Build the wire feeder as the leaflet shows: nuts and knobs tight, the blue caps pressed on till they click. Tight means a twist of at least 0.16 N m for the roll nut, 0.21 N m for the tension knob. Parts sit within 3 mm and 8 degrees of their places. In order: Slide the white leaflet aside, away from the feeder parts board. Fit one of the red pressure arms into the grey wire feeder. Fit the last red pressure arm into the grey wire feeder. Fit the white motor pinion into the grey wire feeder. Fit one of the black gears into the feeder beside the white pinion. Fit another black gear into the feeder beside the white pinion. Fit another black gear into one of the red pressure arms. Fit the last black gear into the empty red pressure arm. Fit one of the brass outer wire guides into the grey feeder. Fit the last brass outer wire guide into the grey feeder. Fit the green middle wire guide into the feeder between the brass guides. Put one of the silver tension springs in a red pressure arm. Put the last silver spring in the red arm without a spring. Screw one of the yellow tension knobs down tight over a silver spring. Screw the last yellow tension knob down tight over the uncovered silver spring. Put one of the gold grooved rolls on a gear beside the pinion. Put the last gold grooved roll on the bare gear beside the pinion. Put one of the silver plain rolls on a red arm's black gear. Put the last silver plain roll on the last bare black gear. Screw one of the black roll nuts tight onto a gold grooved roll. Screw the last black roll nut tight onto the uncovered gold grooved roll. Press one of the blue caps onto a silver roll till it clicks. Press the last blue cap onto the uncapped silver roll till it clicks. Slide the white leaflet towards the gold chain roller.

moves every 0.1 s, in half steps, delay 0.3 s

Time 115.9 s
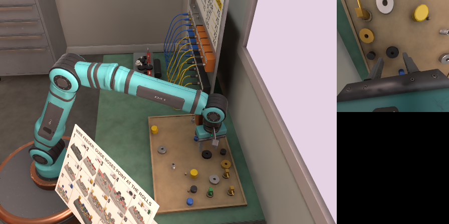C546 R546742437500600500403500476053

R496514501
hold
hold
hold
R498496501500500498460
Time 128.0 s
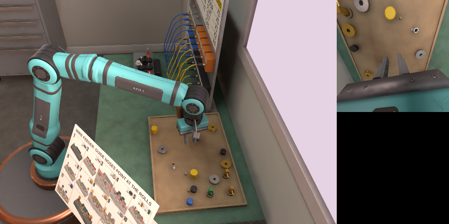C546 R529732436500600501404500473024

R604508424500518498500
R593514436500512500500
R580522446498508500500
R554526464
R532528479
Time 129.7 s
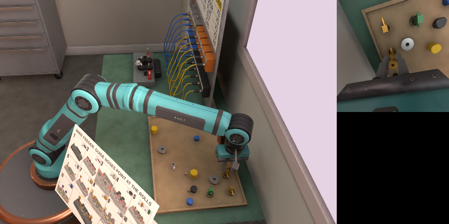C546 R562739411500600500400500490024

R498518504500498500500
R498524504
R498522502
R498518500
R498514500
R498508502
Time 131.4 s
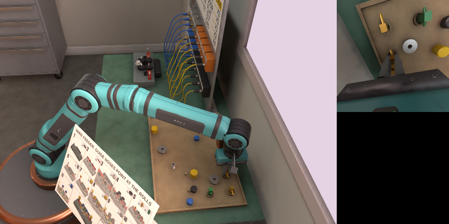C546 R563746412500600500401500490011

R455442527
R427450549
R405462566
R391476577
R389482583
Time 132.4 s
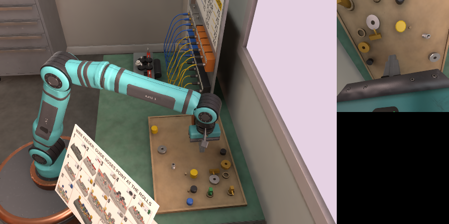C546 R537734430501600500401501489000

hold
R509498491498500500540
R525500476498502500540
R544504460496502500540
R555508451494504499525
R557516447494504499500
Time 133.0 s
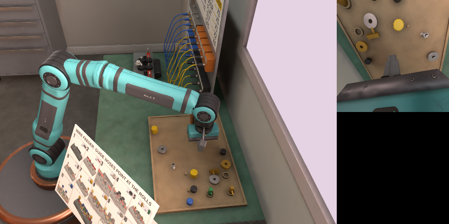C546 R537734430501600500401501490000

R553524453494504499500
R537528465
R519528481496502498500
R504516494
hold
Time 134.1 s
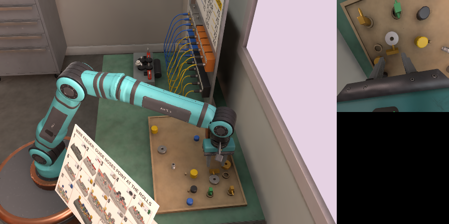C546 R551741417501600495400501493046

hold
R498496502
R498494502
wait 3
R498510500
R498522500
R498530500
R498528500
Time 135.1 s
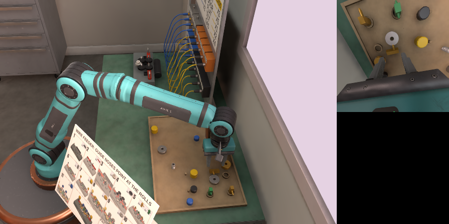C546 R552741418501600495400501493046

R498524500
R498520498
R498516498
R498514500
hold
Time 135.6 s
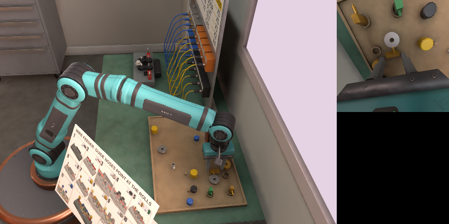C546 R552747417501600495400501493046

R498502502
hold
R498496500500500500460
R498496500500500500460
R498496500500500500490
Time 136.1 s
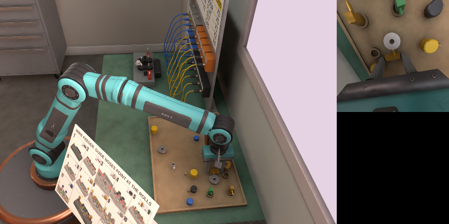C546 R552750417501600495400501493046

R498496500500500500490
R498496500500500500490
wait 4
R496486502
R496470502
R494442504
R489420509
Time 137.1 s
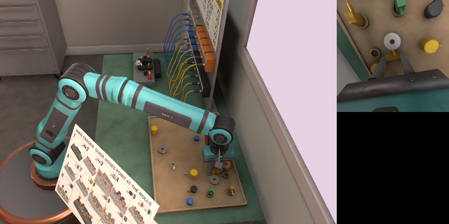C546 R552750417501600495400500493039

R468410526
R445416546
R419440567
R406466580
R400486585
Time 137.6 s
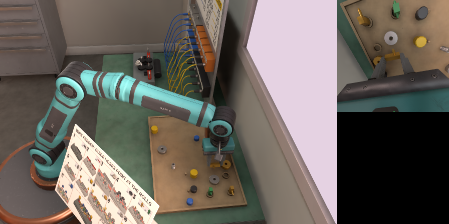C546 R550738418501600495400501493039

R398494587
R396496589
R396498589502504500500
R397498591506510500500
R400498592508518501500
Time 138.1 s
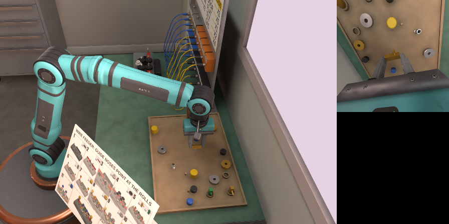C546 R531731435501600495400501493039

R403496598512524501500
R408496602512530500500
R412496608514534500500
R417496610516536499500
R423496614518538496500
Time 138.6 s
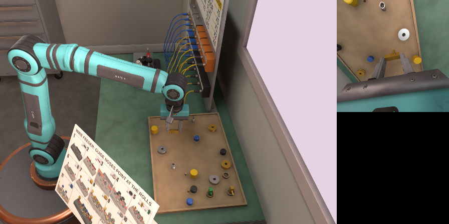C546 R509731455501600498400501502039

R428496617517540495500
R434496621517542494500
R440496623517542495500
R445496626519542493500
R451496628518542492500
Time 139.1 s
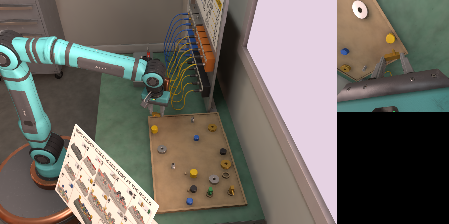C546 R491731479504600508404501529039

R457494627518540491500
R463496629515540490500
R465496630515538490500
R468494632512536490500
R467494630512532489500
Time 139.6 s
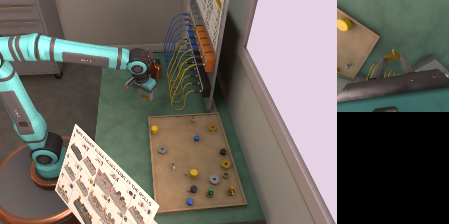C546 R480731507513598517419501558039

R469496632510530490500
R468498629508524491500
R469504624506520492500
R475518604
R481532579
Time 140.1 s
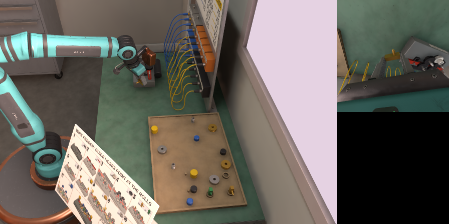C546 R472731535526595520437501578039

R487538547
R494534523
R496520507
hold
R500500500
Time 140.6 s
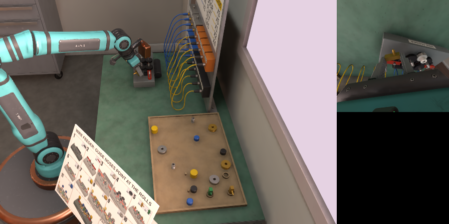C546 R467736556530593519444501583039

hold
hold
hold
hold
R499498497
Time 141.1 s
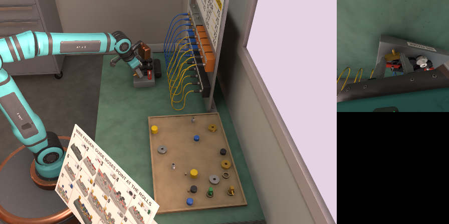C546 R467739557530593520444501583039

hold
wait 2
R498506499
R498514499
R498518499
R498514499
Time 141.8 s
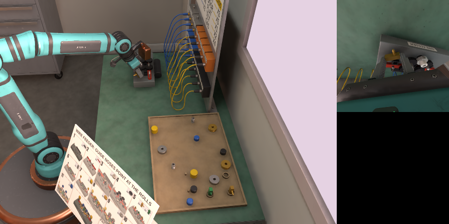C546 R467739557530593520444501583039

R498508499
R498502499500500500510
R498502499500500500509
hold
hold
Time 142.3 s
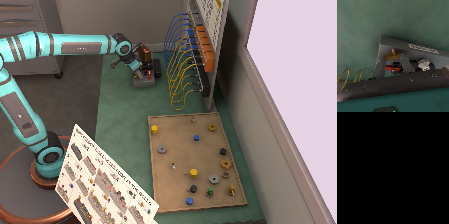C546 R467742557530593520444501583039

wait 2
R497490498
R493480496
R490468493
R488464492
R493470493501506498500
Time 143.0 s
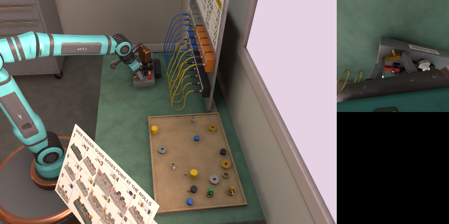C546 R467742557530593520444501583048

R496478495502514497500
R499484497503524495500
R499484497504532493500
R500486500504538493500
R499488502504542493478
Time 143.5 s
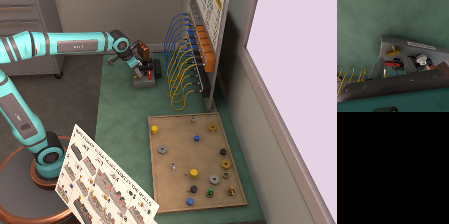C546 R466736556532593519448500586048

R500490504504542491500
R501492504503544491500
R499494504501544490500
R499496504500544490500
R499496504499542490500
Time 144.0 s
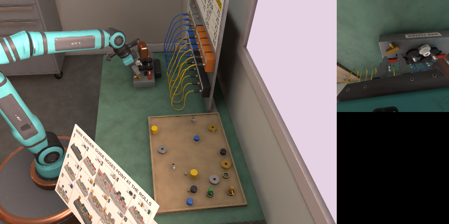C546 R466734556542590511476500597026

R500496504501542490500
R498496502500544490500
R498496502499544490500
R496496502497544492500
R496498503497544493500
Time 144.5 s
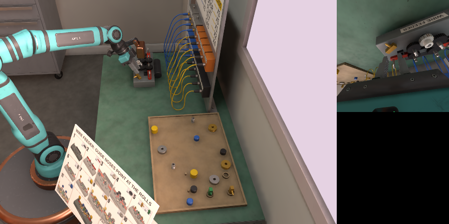C546 R466734557550587496509500600026

R496498501496544493500
R496496501497544491500
R496498502496544491500
R495498503496544491500
R494500501494544494500
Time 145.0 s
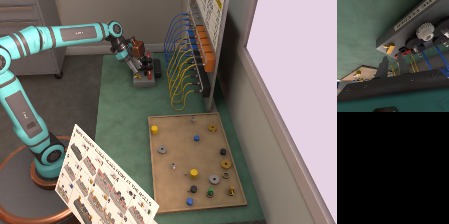C546 R466733558551583477542500591026

R494500502494544495500
R494504502493542495500
R494506500492540494500
R496506499490532493500
R496504499489524491500
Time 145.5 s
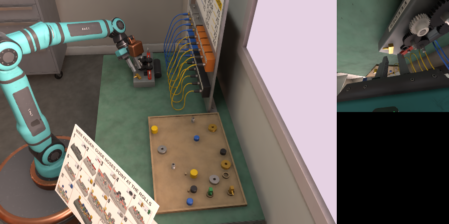C546 R465733558544579458569499572026

R497504498489514491500
R500502497490506493500
hold
R499500497
hold
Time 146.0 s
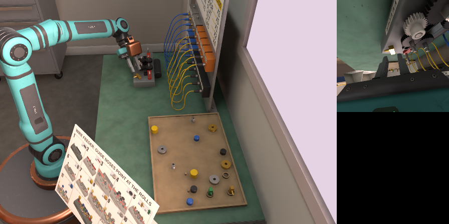C546 R464735559539573444582499557026

hold
hold
R503506492
R509516487501500503500
R512520482
R511520484
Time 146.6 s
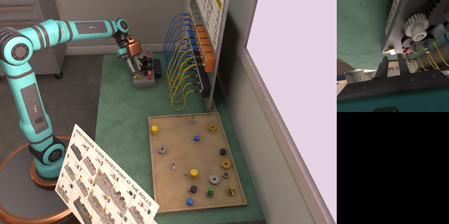C546 R464735558540572443582499557026

R507516486
R506512487
R506510487
R505508489
hold
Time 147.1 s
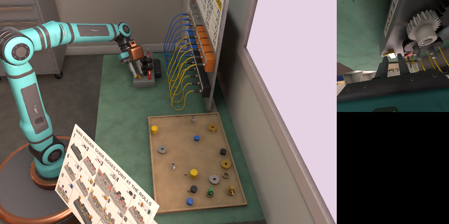C546 R467740555539572443582500557026

hold
hold
R498498499500500500474
hold
hold
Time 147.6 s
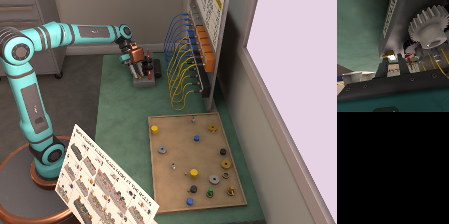C546 R468741554539572443582500557026

R499498497
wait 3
R498490499
R498480499
R498478499503500502500
R498482499508500506500
R498488499518500510500
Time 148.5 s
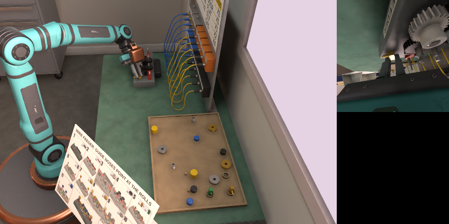C546 R468741554539572443582500557013

R497490501526500515500
R496492502532500520500
R496494502536500525500
R496496502538500526500
R499494502538500526500
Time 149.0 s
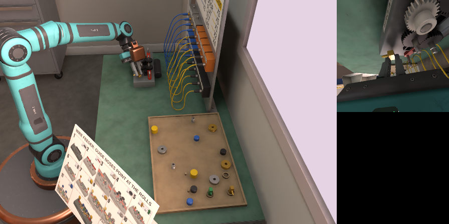C546 R467738554535579449582500557013

R497494501538500526500
R496496502540500527500
R496498502540500527500
R498498503541500526500
R498496503539500524500
